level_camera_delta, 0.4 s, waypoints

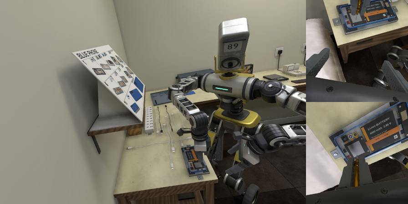R 130 549 518, 0 100 0, 21 0 98, 9. L 247 545 477, -54 79 29, 47 0 88, 107. Base. Camera 612, -7 41 91, 99 17 0

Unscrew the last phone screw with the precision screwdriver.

R508500494500533500491 L502500497 B500500500
